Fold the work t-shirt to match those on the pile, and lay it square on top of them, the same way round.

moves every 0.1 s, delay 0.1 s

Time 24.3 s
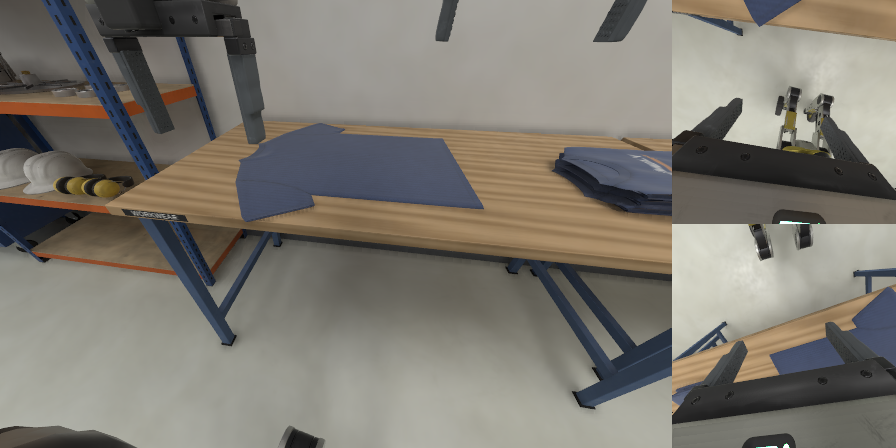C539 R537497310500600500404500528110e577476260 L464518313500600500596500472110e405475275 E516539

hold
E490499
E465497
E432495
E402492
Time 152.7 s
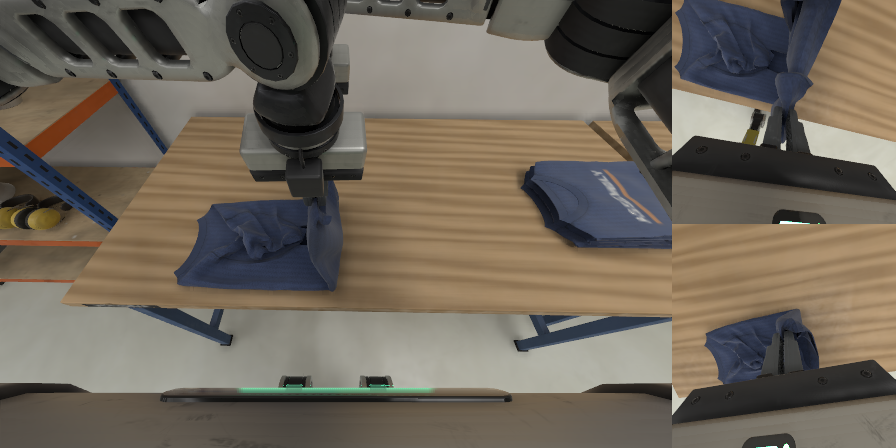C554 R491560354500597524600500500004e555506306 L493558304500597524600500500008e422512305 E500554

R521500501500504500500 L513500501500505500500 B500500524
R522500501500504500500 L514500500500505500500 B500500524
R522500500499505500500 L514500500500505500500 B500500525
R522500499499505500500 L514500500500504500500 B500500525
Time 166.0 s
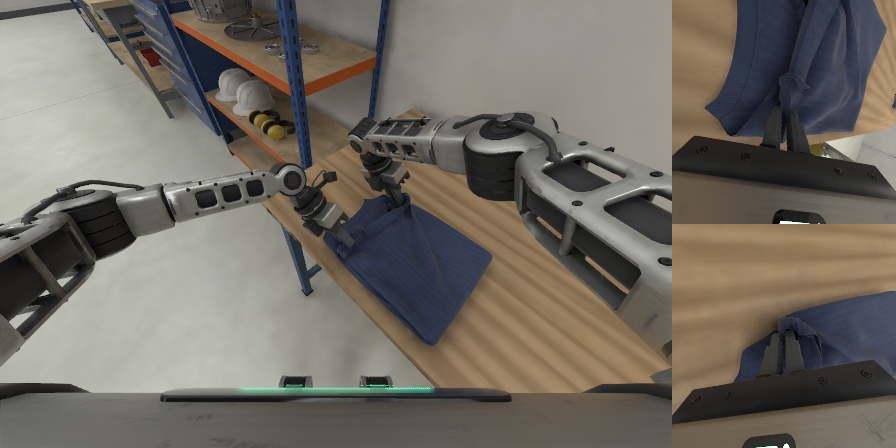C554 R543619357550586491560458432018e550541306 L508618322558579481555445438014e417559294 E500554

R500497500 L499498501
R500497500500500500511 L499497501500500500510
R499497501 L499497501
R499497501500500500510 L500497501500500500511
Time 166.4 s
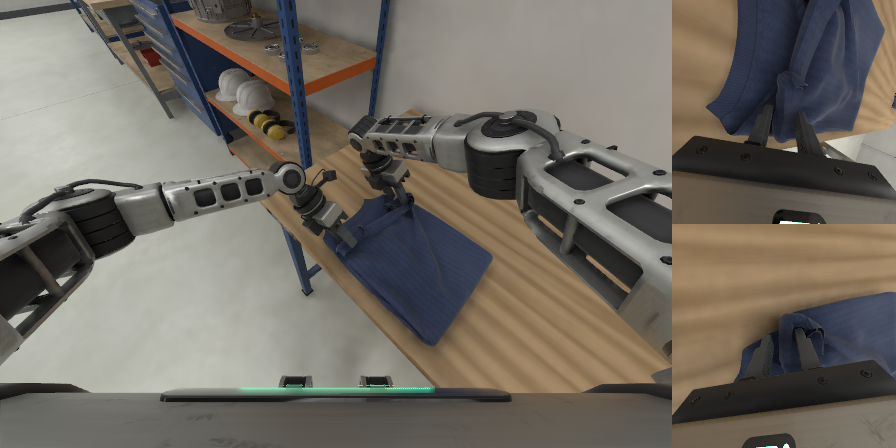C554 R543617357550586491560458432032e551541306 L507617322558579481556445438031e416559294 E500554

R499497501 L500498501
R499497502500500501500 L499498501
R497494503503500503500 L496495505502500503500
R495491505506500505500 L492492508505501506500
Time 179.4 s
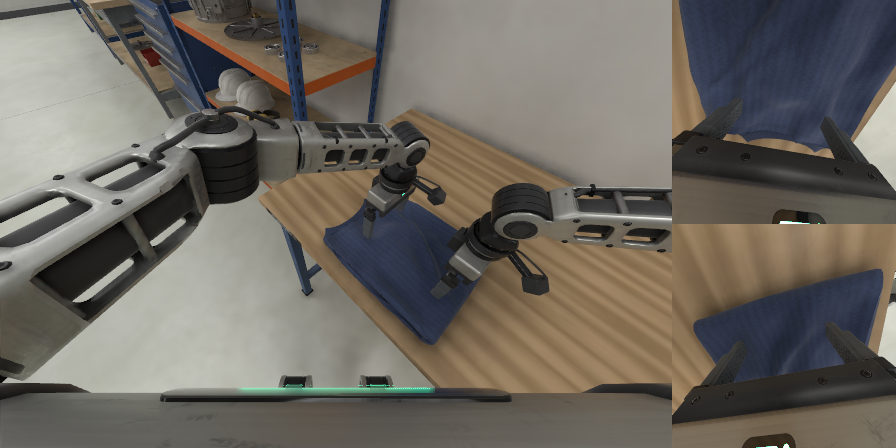C554 R561613298499600501426500433110e621531267 L529612334500600500425500433110e466540304 E500554

hold
hold
hold
R500502500 L500502500
R501504500500500499500 L500505500
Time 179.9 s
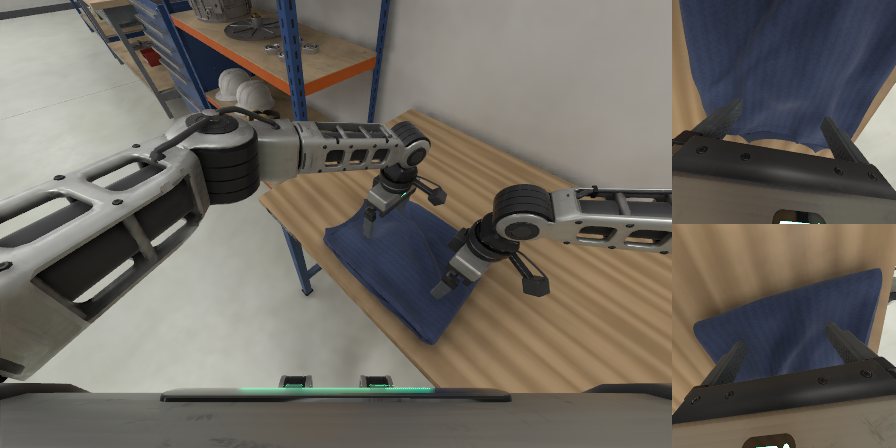C554 R561613298499600501425500434110e621531267 L529612334500600500425501434110e466540304 E500554

R501504499 L500506499
R500504499 L500506499
R500505499 L500506499
R501505500499500500500 L501505499
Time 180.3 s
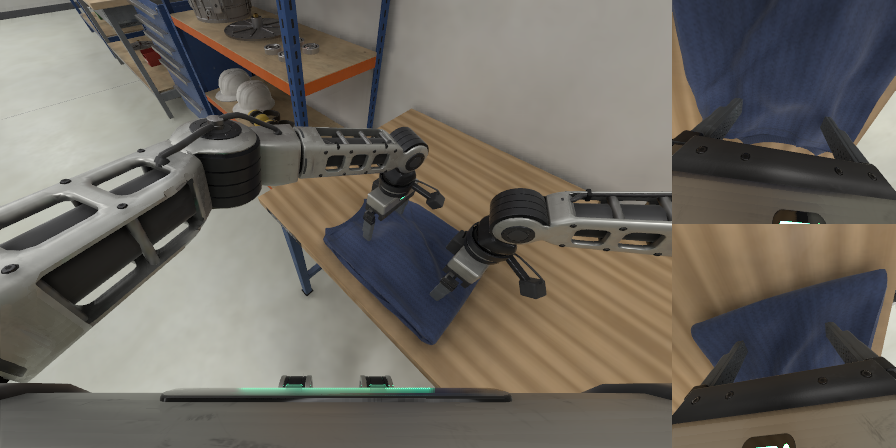C554 R561615298499600501425500434110e621531267 L529615333500600500425500434110e466541303 E500554

R501505500499499499500 L501505500
R500504500 L501506500
R500504499 L500506500
R500505499 L500505499
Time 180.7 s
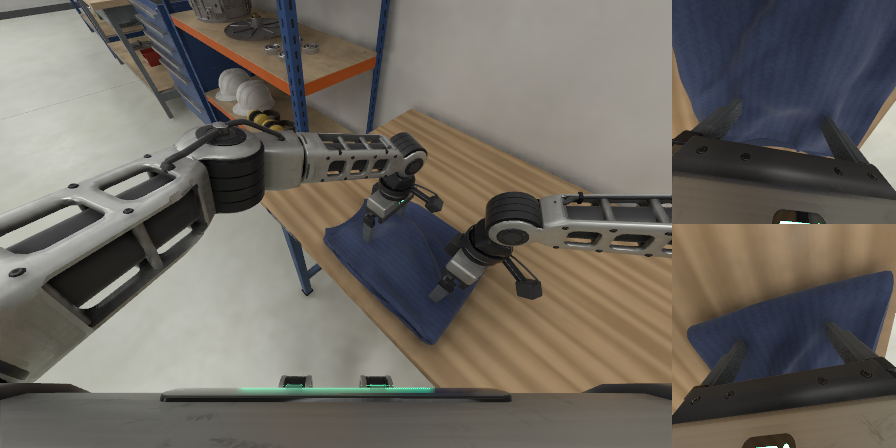C554 R561617298500600500426500433110e620532268 L530617333500600500425500434110e467542302 E500554

R500506500 L501505500
R500506500 L501506500
R500505499 L500506501
R500505499 L500506501
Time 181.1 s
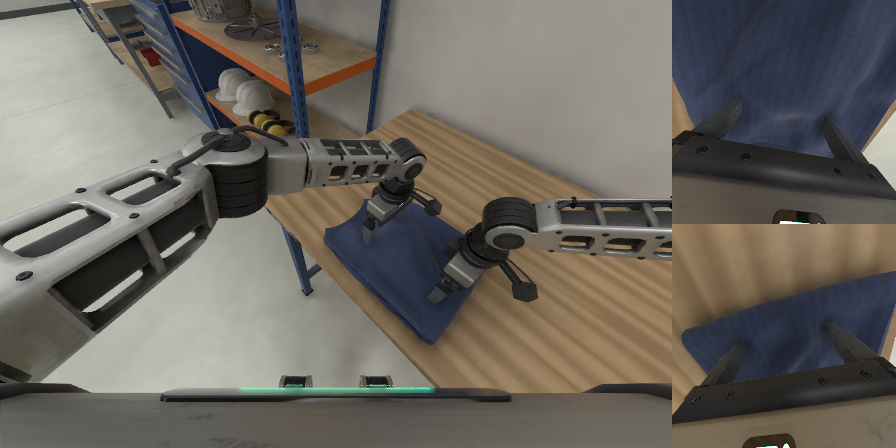C554 R561619298500600500426500433110e620533269 L530619333500600500425500434110e468544302 E500554

R500506500 L500506500
R500506501 L499506499
R500506500 L499506500
R500506500 L499506500
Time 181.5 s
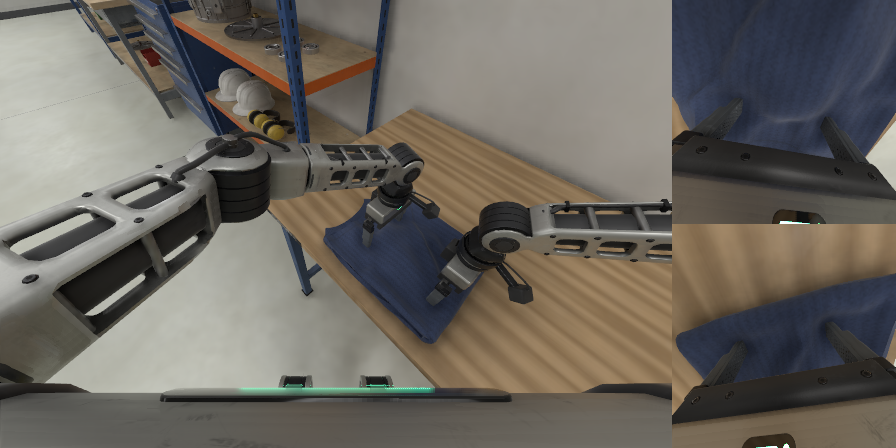C554 R561622298500600500426500433110e619534269 L530622333500600500425501434110e468545301 E500554

R500506500 L499506500
R500499500 L500500500
L500499500
hold
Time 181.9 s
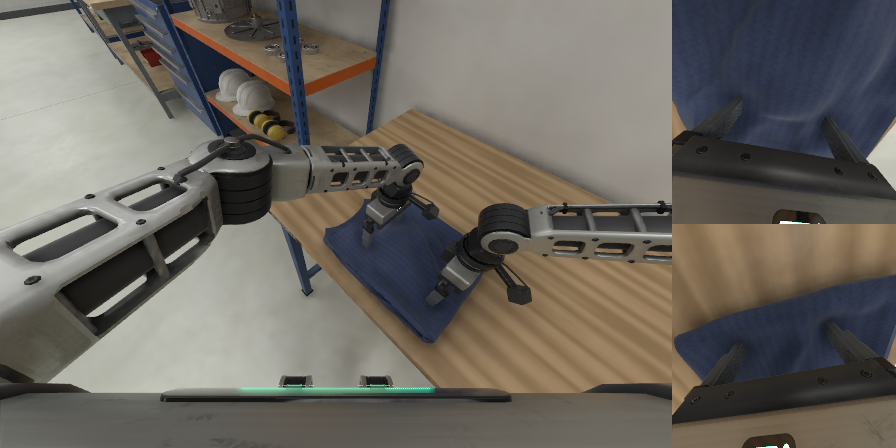C554 R561622298500600500426500433110e619535270 L530622333500600500425500434110e469546301 E500554

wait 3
L499501500
R500501500500501500500 L499501500500499501500
R500502501 L499501500
R501502502500498500500 L499502499500497500500
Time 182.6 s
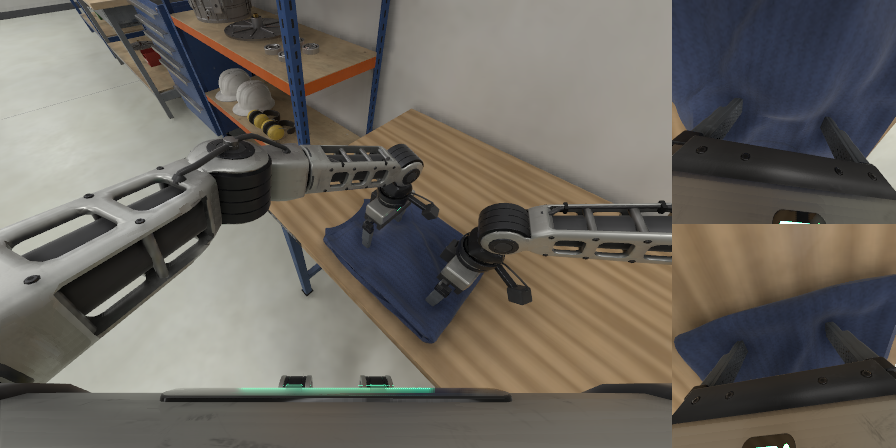C554 R561622298500600500425500434110e619535270 L530622333500600500426500433110e469546301 E500554

R503501503500495500500 L498502498500495500500
R505501505500494500500 L497502497500494500500
R507502507500493500500 L496502496500492500500
R508502508500491500500 L495502496500491500500
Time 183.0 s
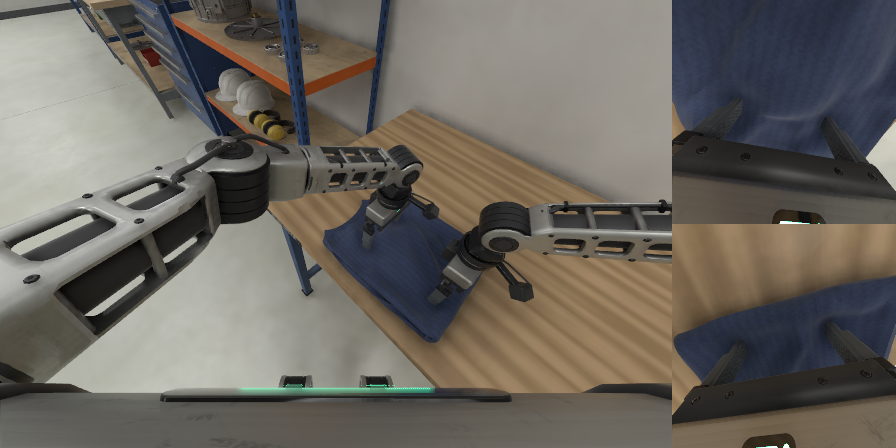C554 R562622299500600500429500429110e619534269 L529622332500600500430500429110e468546301 E500554

R508501508500489500500 L495502495500490500500
R508501509500489500500 L496502495500489500500
R508502510500489500500 L496502494500488500500
R507502511500489499500 L496502493500488500500
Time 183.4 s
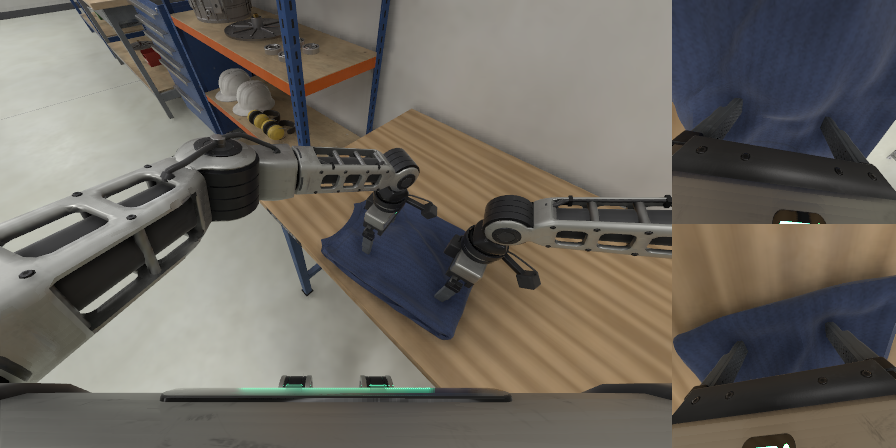C554 R565622302500600500440500420110e620534269 L527622331500600501441501419110e464546302 E500554

R506501511500489499500 L495502494500488500500
R506502511500489500500 L496502494499489500500
R505502510500489500500 L497502493499490500500
R504501509501490500500 L497502493500491500500
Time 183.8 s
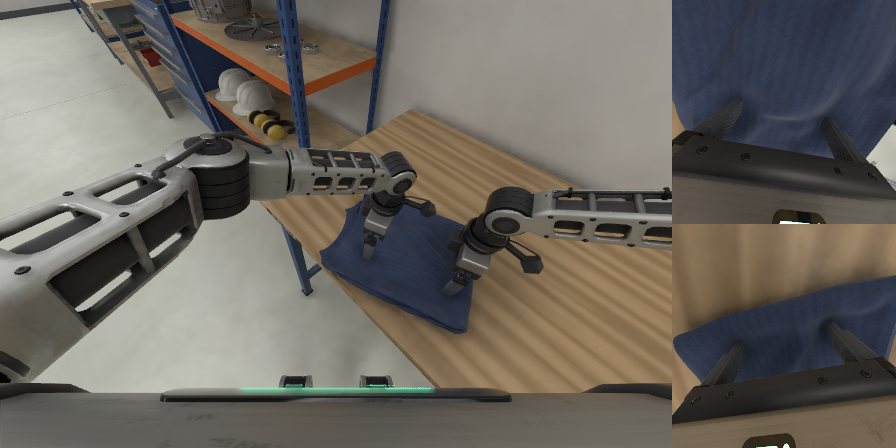C554 R568623306500600499454499411110e619533270 L525622328500600501455500411110e461547303 E500554

R503502507501492500500 L497502495500492500500
R503502506500494500500 L498502496500493500500
R503502505500495500500 L499502496500495500500
hold
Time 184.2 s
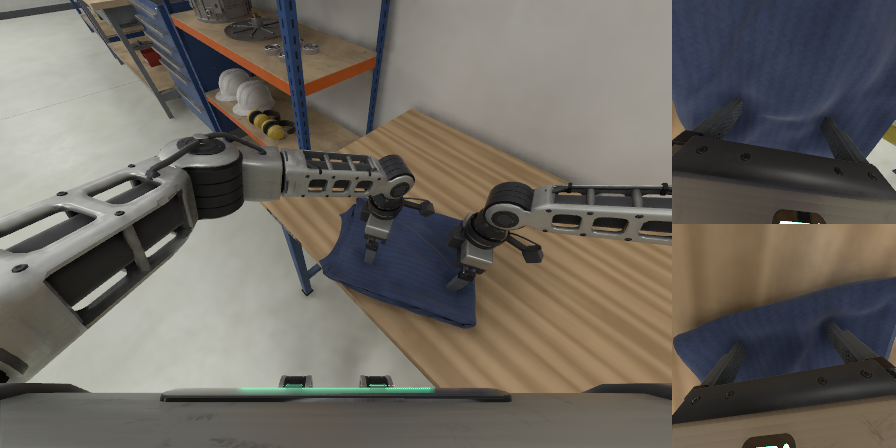C554 R569623309500600500465500406110e619533271 L524622326500600501466501406110e459547304 E500554

hold
R501501501
hold
R501502501 L500502499500499500500
hold
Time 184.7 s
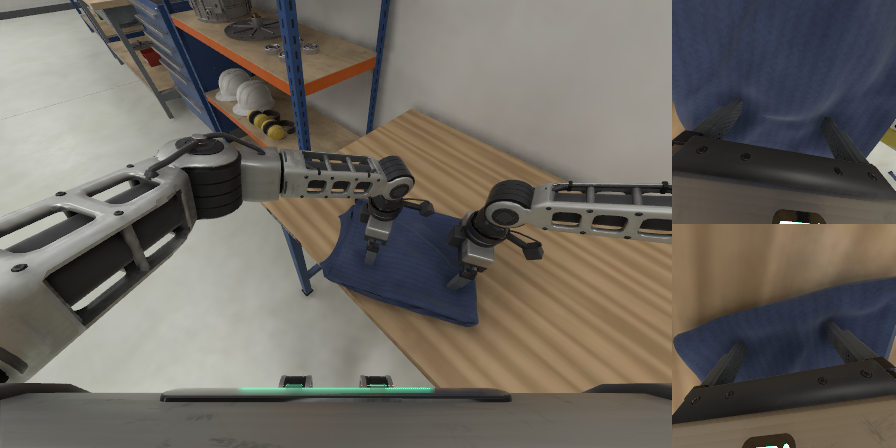C554 R569622310500600500468500405110e619533271 L524622325500600501468501405110e458547304 E500554

hold
hold
L500502500
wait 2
R502502501 L500502499499500500500
R503502502500499499500 L501503499499499500500
R503502503500498499500 L500502498499498500500
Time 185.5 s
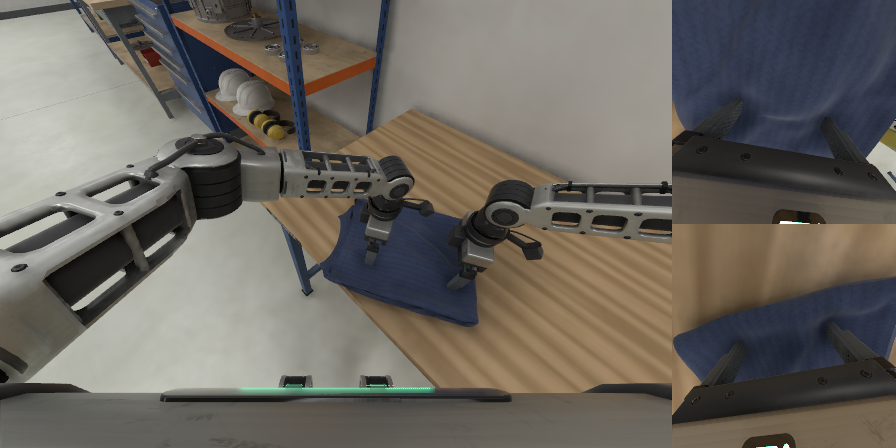C554 R569623310500600500468500405110e619533271 L524622325500600500468500405110e458547304 E500554

R502502503500497499500 L499502497500497500500
R502502504500495500500 L499502497500495500500
R502502505500494500500 L499502496500494500500
R502502506500494500500 L498502495499494500500
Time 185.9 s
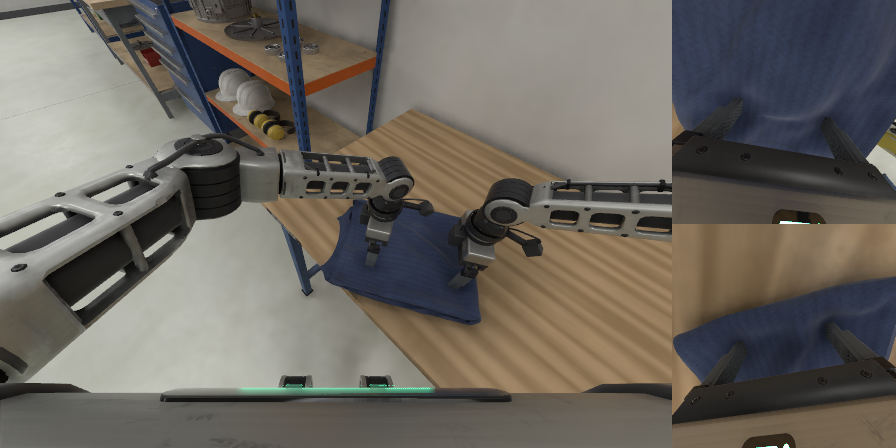C554 R570623311500600500472500404110e618533271 L524622324500600500473500404110e458547304 E500554

R502502507500494500500 L498502495499493500500
R501502508501493500500 L498502494500493500500
R501501508501492500500 L497502493500492501500
R500502508500491499500 L497503493500491501500
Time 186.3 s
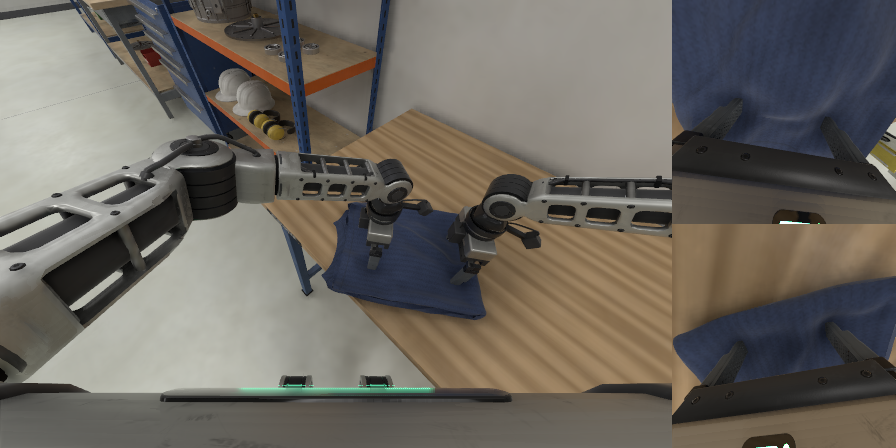C554 R570623314500600500481500402110e618533273 L523622322500600500482500402110e456548304 E500554

R500502509500490499500 L497502492500491500500
R499501509500490500500 L497502491499490500500
R498502509500490500500 L497502491499490500500
R498502509500490500500 L497502491500490500500
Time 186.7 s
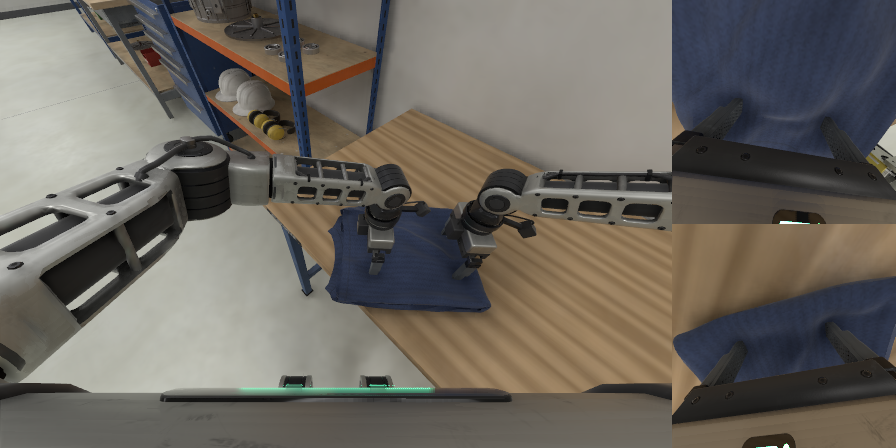C554 R570623317500600500495500400110e616533275 L522623319500600500496500400110e454548304 E500554

R497502508500489500500 L496502490500489500500
R496502508501489500500 L496502489499489501500
R494502508501489500500 L496502489499489501500
R494502509500489500500 L496502489500489500500
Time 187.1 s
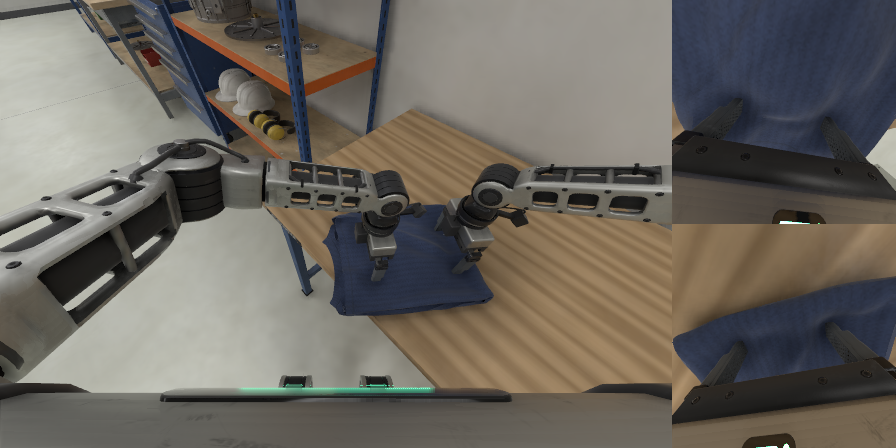C554 R568623320500600500511500401110e614533277 L521622315500600500511500401110e452549304 E500554

R493502508500489500500 L496502489500489500500
R492502507500488500500 L496502488499489500500
R491502506500488500500 L496502488499488500500
R490502506500489500500 L496502488500489501500
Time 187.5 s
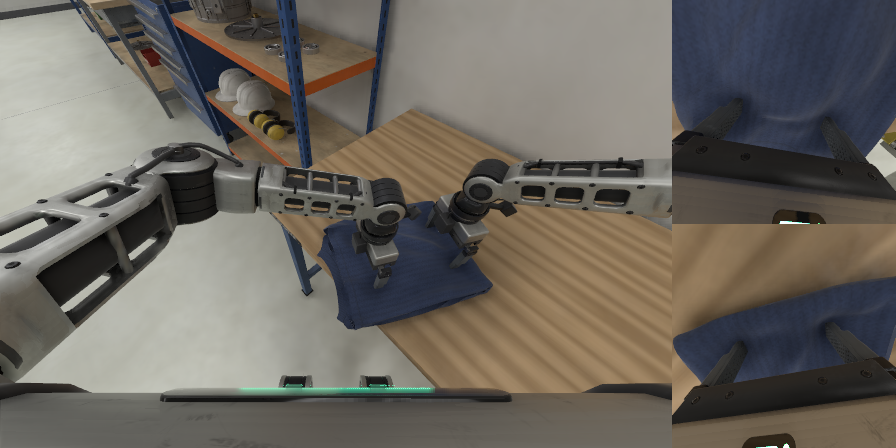C554 R565623323500600500527500404110e612533281 L519622310500600500527500404110e449550304 E500554

R489502505500489500500 L495502487500490501500
R489502504500490500500 L495502487500490500500
R489502504500490500500 L495502488499489500500
R488502503500490500500 L495502488499490501500
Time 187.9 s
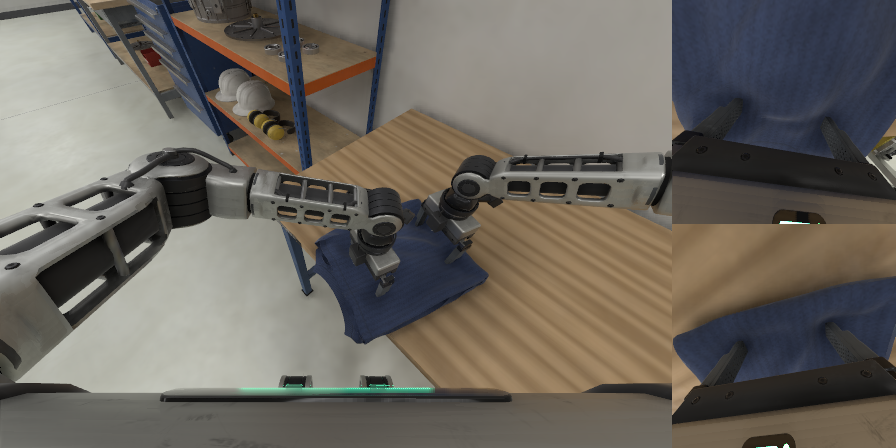C554 R561623326501600500542500409110e609534284 L517622305500600500542500409110e447552303 E500554

R488502502500490500500 L495502488500491501500
R488502501500491500500 L495502488500491500500
R488502501500492501500 L495502489499492500500
R488503501500492501500 L495502490499493501500
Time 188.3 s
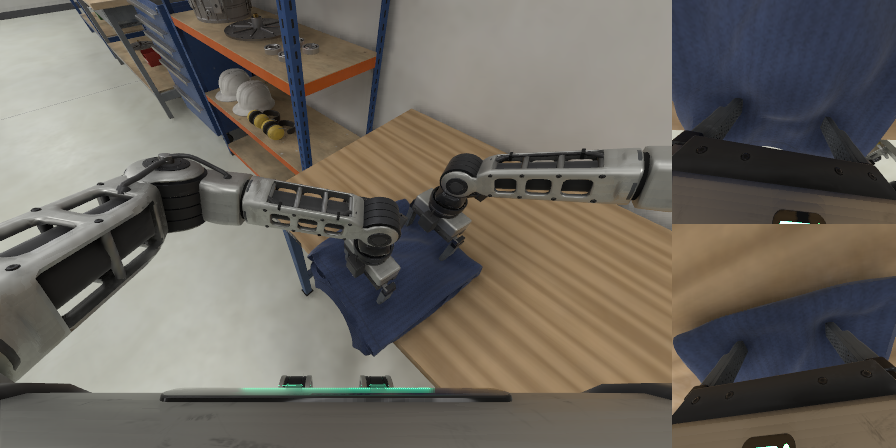C554 R555623327501600500554500416110e605534287 L515622301500600500555500416110e445554303 E500554

R489502500500493500500 L496502491500493501500
R490502500500494500500 L496502491500494500500
R491502500500494500500 L496502492499495500500
R492502500500495500500 L497502493499495501500
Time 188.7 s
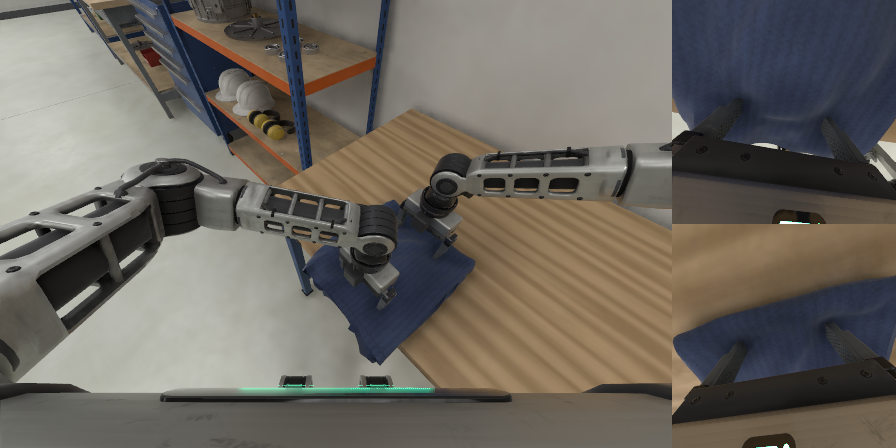C554 R551623327501600500562500422110e603535289 L514622297500600500563500422110e443555302 E500554

R494502499500496500500 L497502495500496501500
R497502499 L498502497
hold
hold
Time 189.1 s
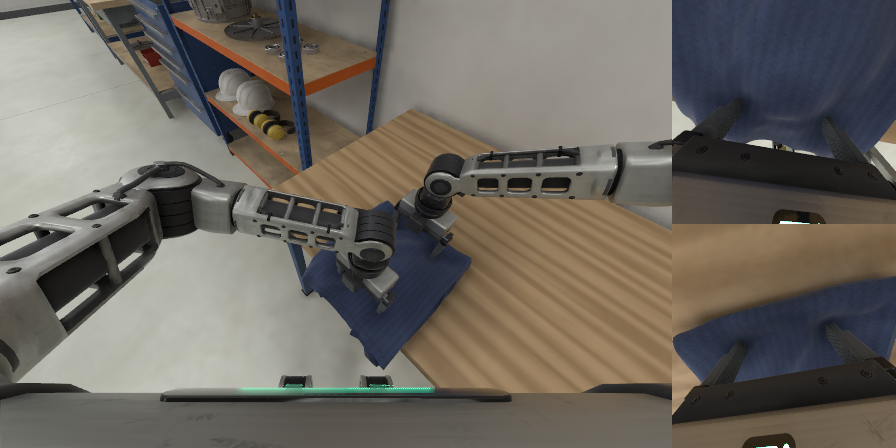C554 R549623327501600501567500425110e602535291 L513622295500600500567500426110e442556302 E500554

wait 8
L499497499
R499501500 L499491499
R500495500 L500485500
R500487501 L500479500
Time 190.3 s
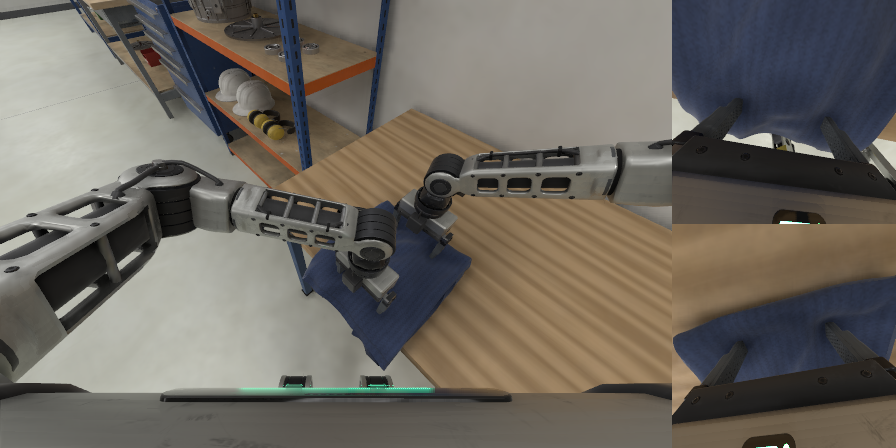C554 R548622327501600500567500425110e601535291 L513621295499600500567500426110e442555302 E500554

R500475501 L500474500
R499467501 L499472501
R496476500502502501500 L494479505502502500500
R493489501504505502500 L489489510504504501500
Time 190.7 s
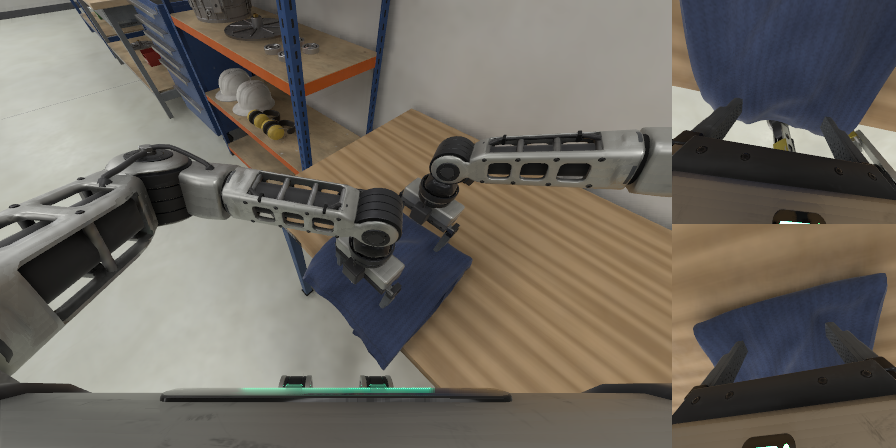C554 R548613327501600500567500426110e604531289 L512610295499600500567500426110e441550304 E500554

R491494502505506502500 L486494513505506502500
R490493503506507501500 L484494514506507502500
R488492503507508502500 L482493516507508502500
R487491504507508502500 L482493517507508502500
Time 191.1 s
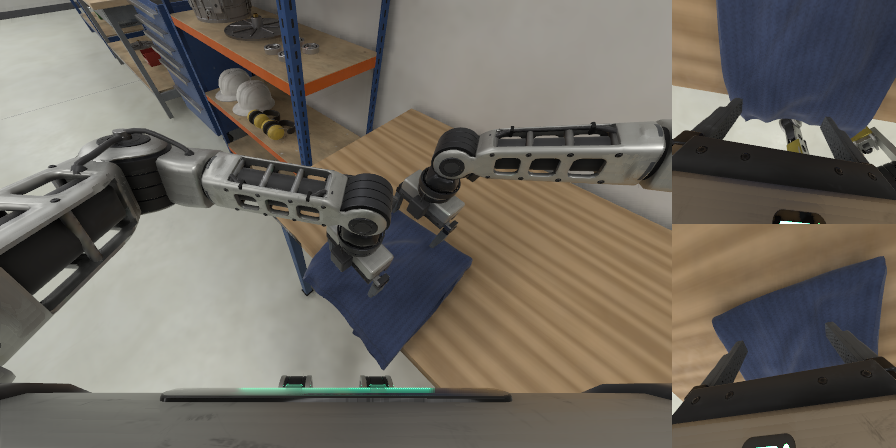C554 R545608328499600508560507420110e604530289 L507606300498600507561507421110e436546305 E500554

R486490504507508502500e496495504 L480492517507508503500
R485490503508509503500 L477491519508509503500e480484500
R485490503509510503500 L475492519509510502500e477484498
R484489504509510503500 L475492520509510502500e475484497
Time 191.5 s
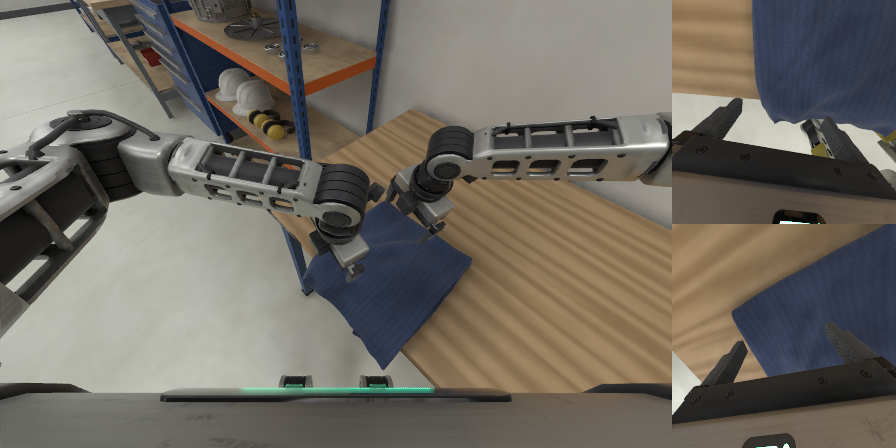C554 R538604329497598520548519415110e603528290 L498602308496598519549519415110e428540305 E500554

R483488504509510502500 L475490521509510503500
R484488504509510502500 L475488521510511503500
R485489503510510503500 L475488522510511503500
R485489503510511503500 L475489523510510503500
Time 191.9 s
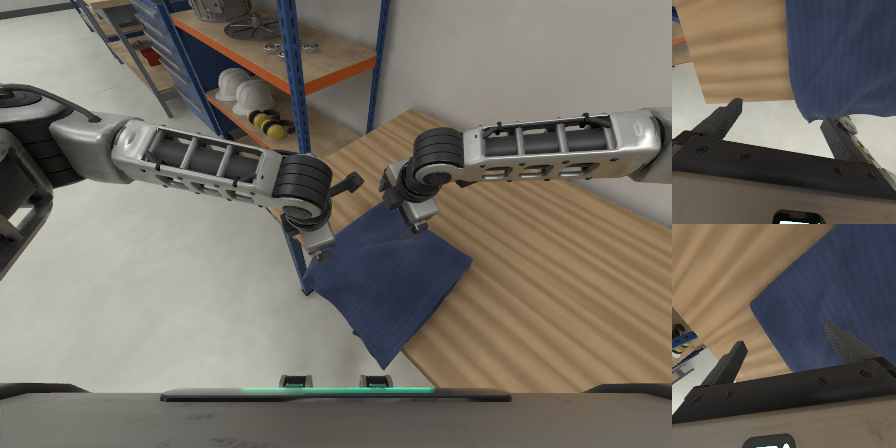C554 R531598331498594534534533412110e600528293 L486597317497594534534533412110e417533303 E500554

R485489503510511503500 L475490523509510503500
R485489503509510503500 L475490521509511503500
R485489503509510503500 L476490520510510503500
R485488503509510503500 L477490519509510503500
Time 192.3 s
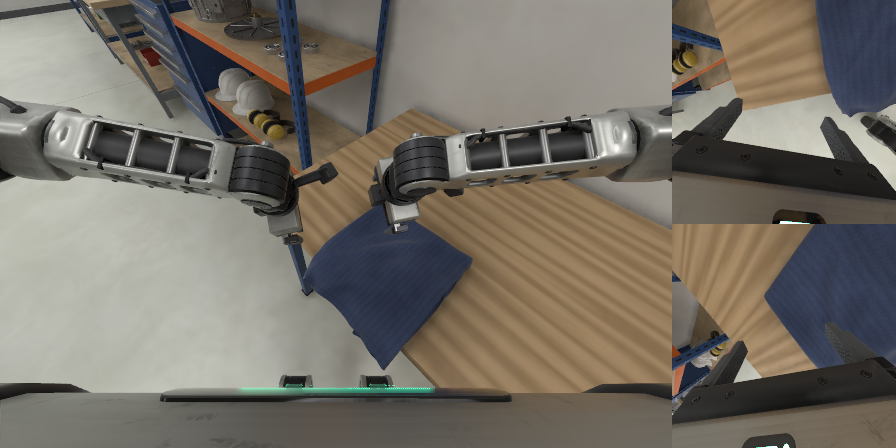C554 R525593333500588548517547414110e594529296 L475593327500588548517547413110e405528298 E500554

R485488503509510502500 L478490520509510502500
R486489503508510502500 L479490519509509502500
R487490502508509502500 L479490517508508502500
R488491502508508502500 L480490515507508502500e482491482
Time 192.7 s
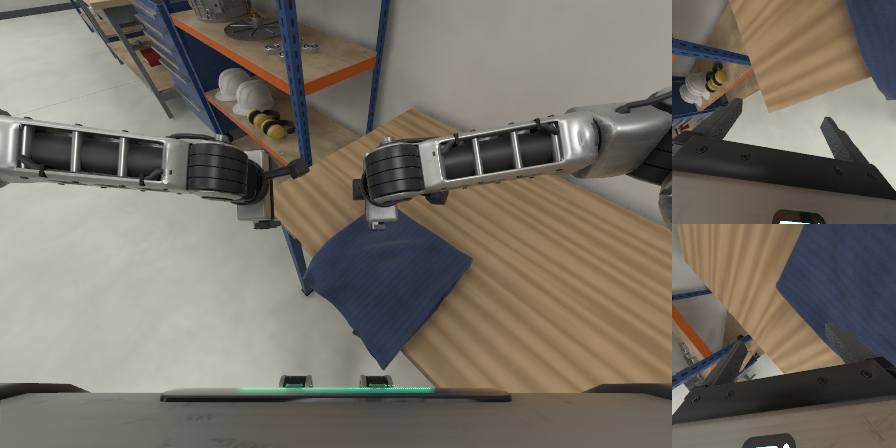C554 R518588334505581559502559419110e586530301 L466588336505580559503559419110e394525290 E500554

R488491502507507502500 L482491514507508502500e484493483
R490492502506507502500 L484492514507507502500
R491493501505506502500 L485494512506506502500
R492494500505505501500 L488495509505505501500
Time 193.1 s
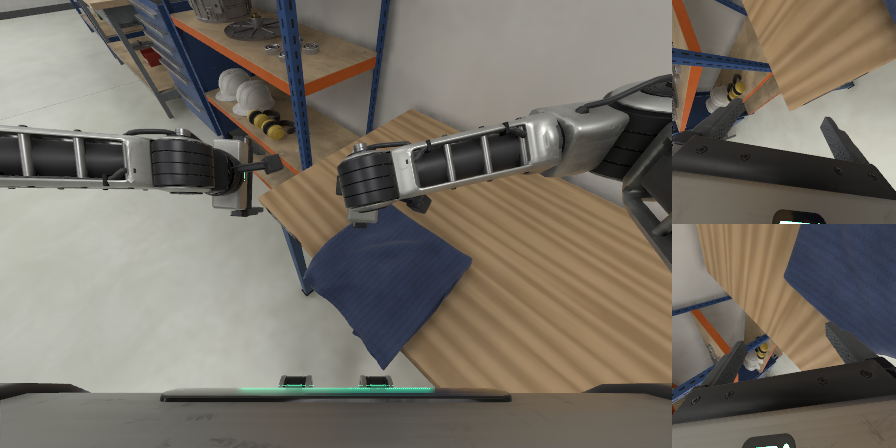C554 R513584335510574567491567427110e578532304 L457584342510574567492567427110e387523283 E500554

R496497500 L493497505
R499499500501501500500
L501500500500500500500
hold
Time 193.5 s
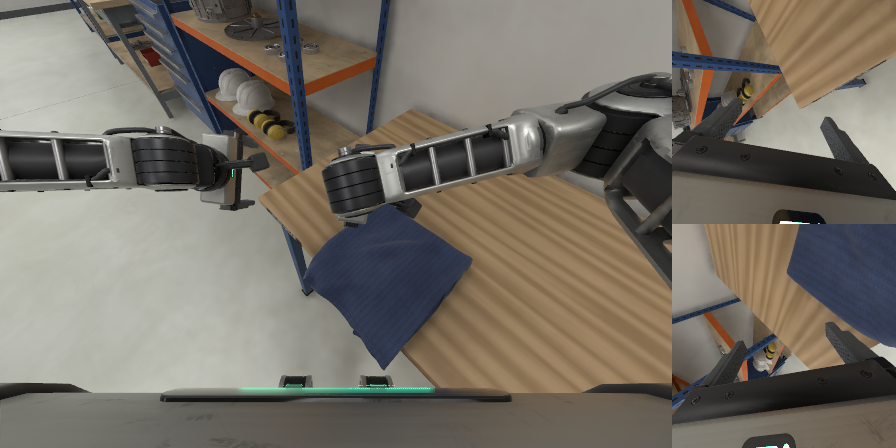C554 R511583335513571570487571430110e575532305 L454583345512571569488571430110e384523279 E500554

hold
hold
L500500500 B499500496
B496500483
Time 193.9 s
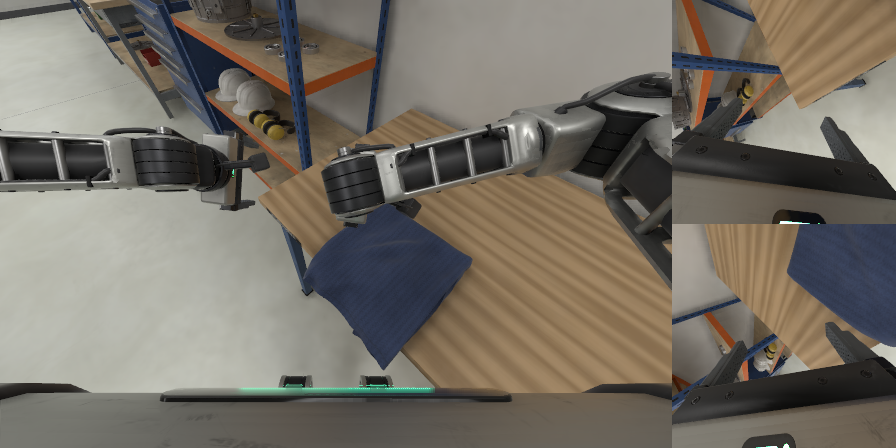C554 R511583335513571570487571431110e575532305 L454583345512571569488571430110e384523279 E500554

B492500465
R502500500 L501500500 B488501450
L502500500 B486501441
B486501438
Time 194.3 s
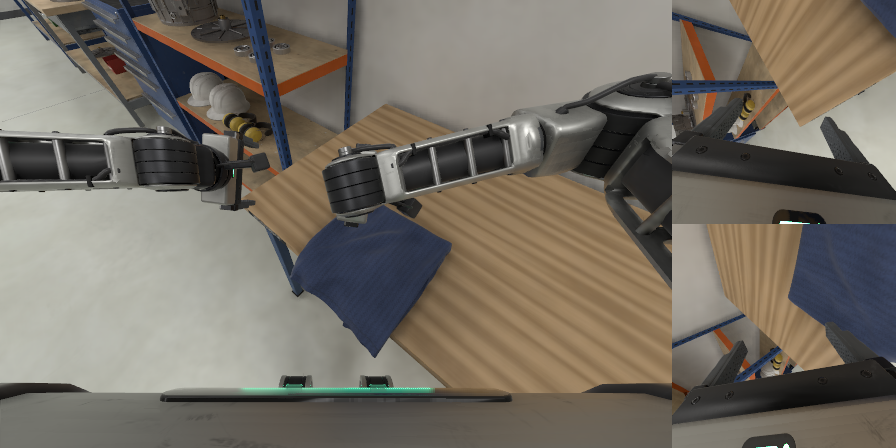C554 R511583335513571570487571430110e573532307 L454583345512571569488570430110e383523277 E500554

R500500499 B487500442
B489500452
B492500467
L499500500 B496500484
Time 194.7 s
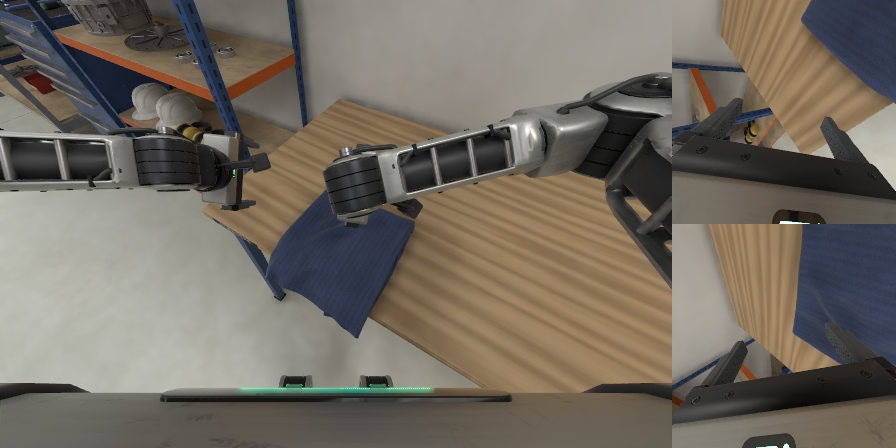C554 R511583335512571570487571431110e574532306 L454583345512571569487570430110e383523278 E500554

R498500501 L498500500 B499500494
B501500491
R499500500 B501500480
R501501500 B500500470
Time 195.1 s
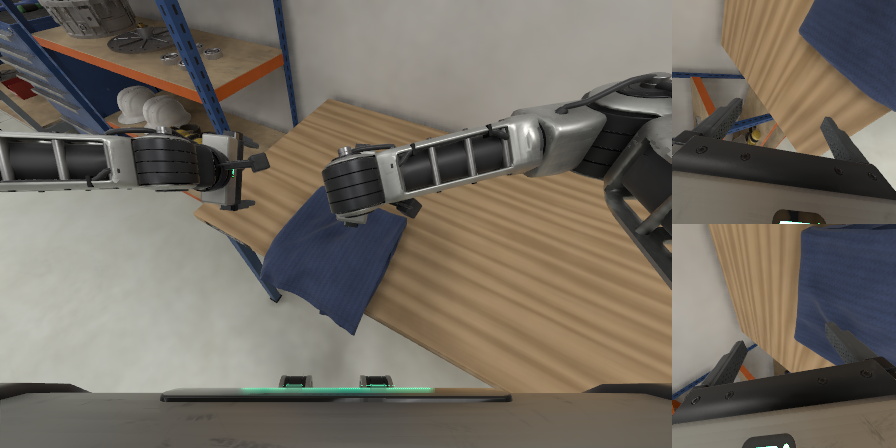C554 R511583335513571570487571431110e574532306 L454583345512571569488571430110e384523278 E500554

B499500461
L501500500 B500500453
B500500446
R501500500 B500500440
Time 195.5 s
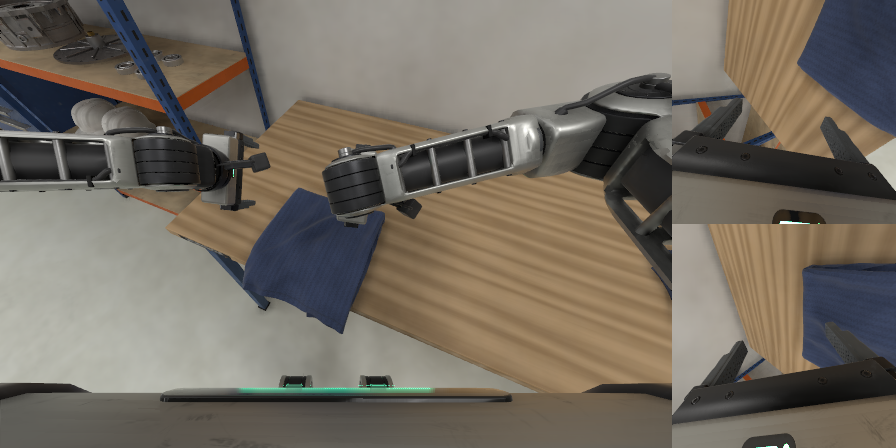C554 R511583335513571570487571431110e573532307 L454583345512571569488571430110e383523277 E500554

B500500434
L500500500500501500500 B500500429
B500500425
B500500423
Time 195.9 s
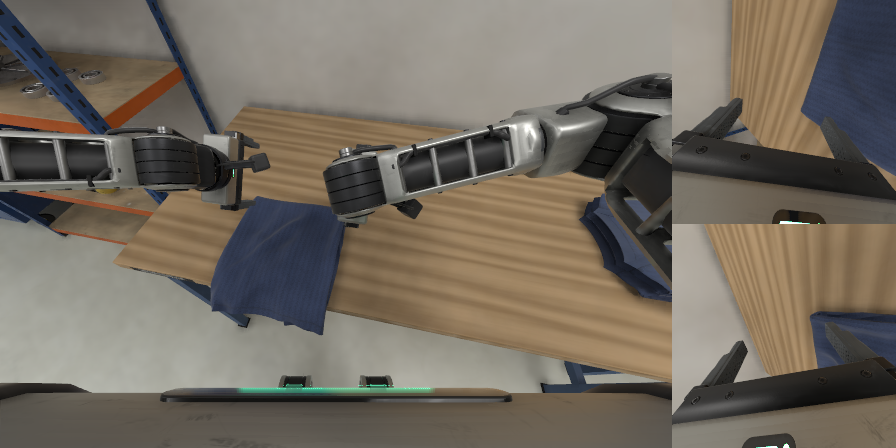C554 R511583335513571570487571430110e573532307 L454583345513571569487570430110e382523276 E500554

L501499500 B500500421
B500500420
B500500421
B500500423
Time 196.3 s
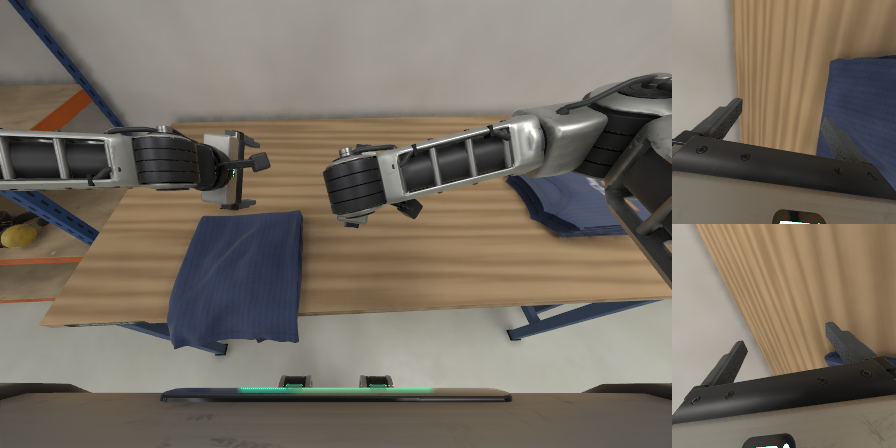C554 R511583335512571570487571430110e572532307 L455583345513571569487570430110e382523276 E500554

B500500426
B500500429
B500500434
B500500440
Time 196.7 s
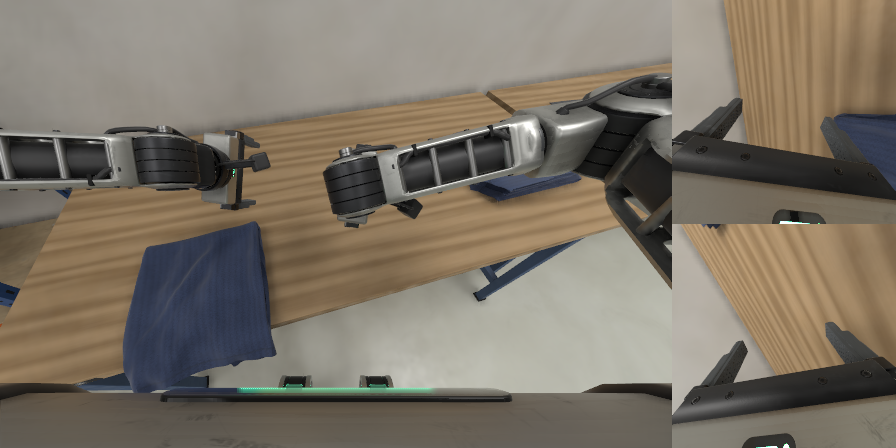C554 R511583335512571570487571430110e573532307 L455583345513571569487570430110e383523276 E500554

B500500447
L499500499 B500500454
B500500462
B500500471
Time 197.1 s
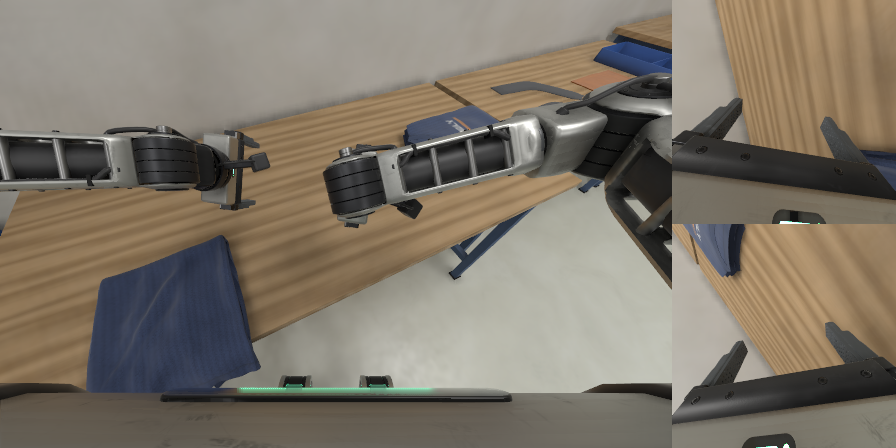C554 R511583335512571570487571430110e574532306 L454583345513571569487570430110e383523277 E500554

R499500500 L499500500 B500500480
B500500489
R499500500 L499500500500499500500 B498500499
B492500510
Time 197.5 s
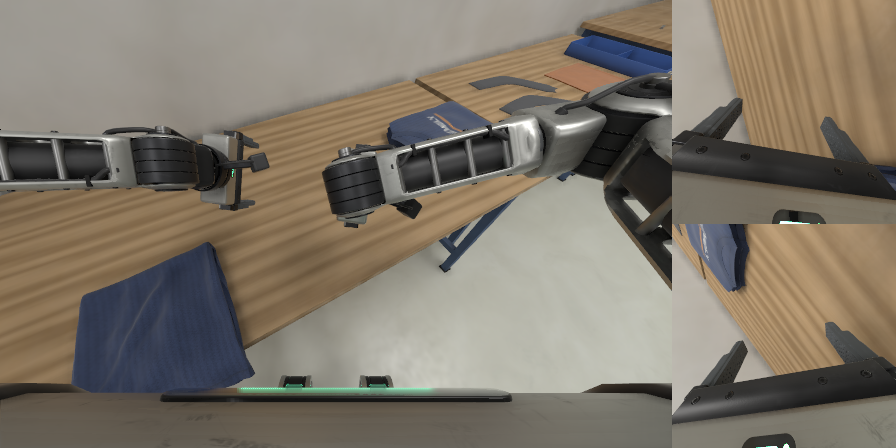C554 R511583335512571570487571430110e575532305 L454583345513571569487570430110e384523279 E500554

B482500523
R499499499 L499499498 B472499535
B464498546
R499499499 L499499499 B457498555
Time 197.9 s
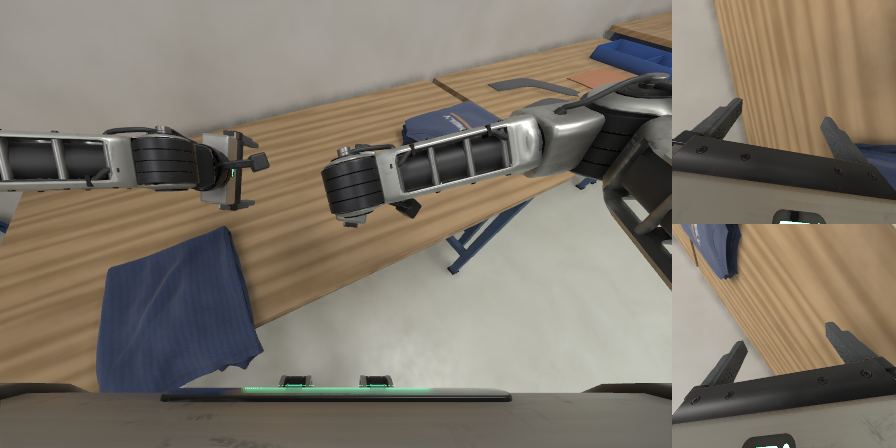C555 R511583335513571569487571430110e576532305 L454583345512571569488570430110e385523283 E500554

L499500499 B451498563
B446497569
B443496573
B442496575
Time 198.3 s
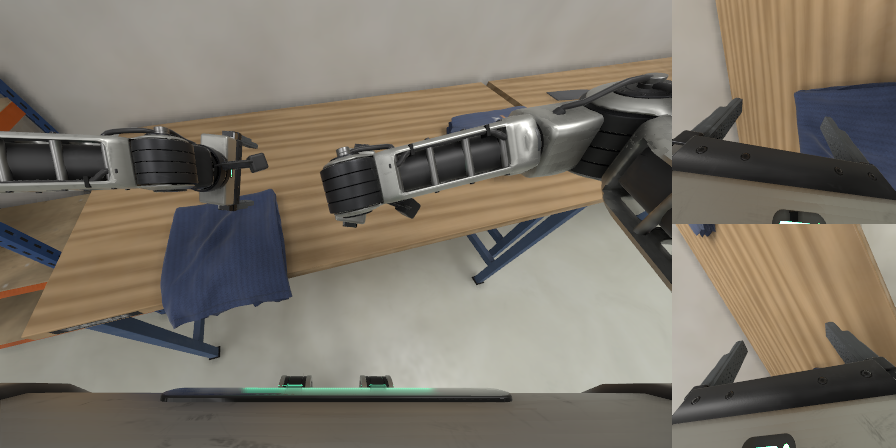C554 R511583335513571569487571430110e577532306 L454583344512571569488570430110e386523285 E500554

R500500500 B443496574
B445496571
B448496567
B454497560
